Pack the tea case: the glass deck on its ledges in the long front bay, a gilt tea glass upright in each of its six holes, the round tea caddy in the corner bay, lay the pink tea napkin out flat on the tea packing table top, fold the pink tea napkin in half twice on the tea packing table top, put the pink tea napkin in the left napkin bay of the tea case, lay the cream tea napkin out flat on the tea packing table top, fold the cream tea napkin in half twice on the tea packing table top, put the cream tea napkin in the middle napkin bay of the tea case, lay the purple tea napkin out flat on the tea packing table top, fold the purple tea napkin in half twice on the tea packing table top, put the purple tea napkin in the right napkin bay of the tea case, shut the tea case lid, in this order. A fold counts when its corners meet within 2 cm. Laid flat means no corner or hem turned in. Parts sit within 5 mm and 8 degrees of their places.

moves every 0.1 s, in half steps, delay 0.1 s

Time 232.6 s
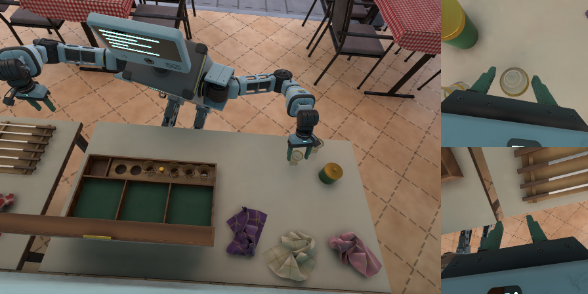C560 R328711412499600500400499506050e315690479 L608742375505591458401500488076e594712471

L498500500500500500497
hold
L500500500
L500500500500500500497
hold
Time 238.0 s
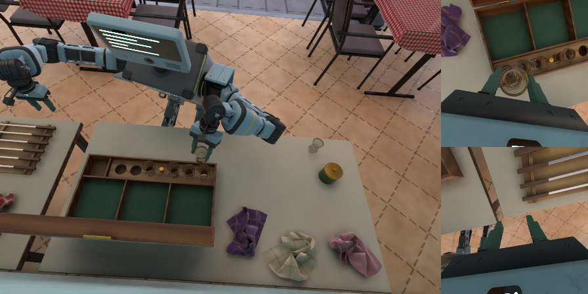C560 R328711412499600501400499506050e315690480 L489706357477591464416500553052e565700385

L400498503500518502500e436472461
L400498503500518502500e431474464
L400498503500520500500e423482462
L402500500500520500500e421488467
L402500500500518502500e421488473
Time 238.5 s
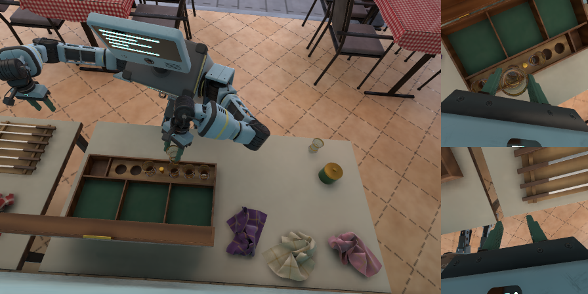C560 R328711412499600500400499506050e315690480 L464706357472591469425500566052e548695376

L398500503500518502500
L398498505498520500500
L400502505498518500500
L402502504500518502500
L404504504500518502500
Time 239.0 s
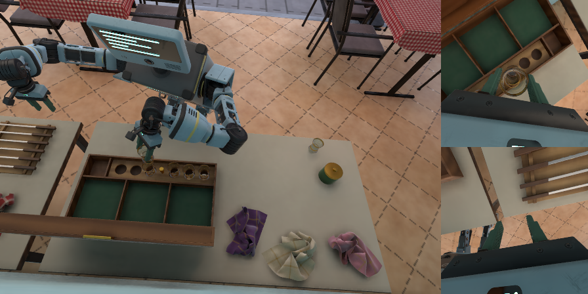C560 R328711412499600500400499506050e315690480 L434706358466591475439500579052e520692369

L418516503500516500500
L436532501498512500500e456512498
L464558499498508502500e482526496
L484576499e505536494
Re500506498 L496576498e512538495
